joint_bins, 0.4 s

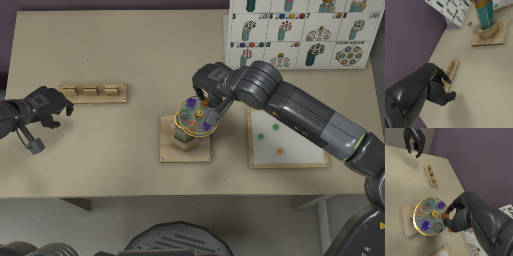R joints 113 24 -96 94 -78 54 -167, 489 37 213, -8 1 -100, 52 85 -3, 5, tips 14 32 124, 16 59 126, 7 45 63, -10 43 56, -22 42 51. L joints 109 99 -101 124 90 -57 -2, 380 385 129, 0 1 -100, -90 44 1, 13, tips 15 -27 125, 15 -67 125, 7 -44 74, -10 -40 66, -21 -39 60. Torso joints 225. Base. Camera 139 -16 1091, 30 7 -95, 25 -97 1

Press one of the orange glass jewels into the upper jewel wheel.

126 129 136 128 125 135 129 0 129 128 128 128 128 128 128 128 128 128 128 128 128 128 128 132 129 129 129 130 124 128 34 128 128 128 128 128 128 128 128 128 128 128 128 128 128 128 124 128 128 128
